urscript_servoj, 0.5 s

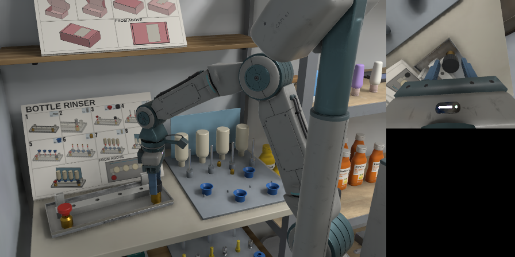R joints -23 21 14 101 -5 59 154, 461 272 67, -1 0 -100, -90 43 1, 53. Torso joints 328. Base. Camera -456 497 633, 87 -33 -38, -35 -94 0
servoj([-0.4026, 0.3647, 0.2386, 1.7668, -0.0933, 1.0274, 2.6907])
rq_move(133)
set_torso([0.328])
set_base([0.000, 0.000, 0.0000])

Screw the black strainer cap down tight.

servoj([-0.2848, 0.3789, 0.3942, 1.7661, -0.1712, 1.0316, 1.8513])
rq_move(143)
set_base([0.000, 0.000, 0.0003])
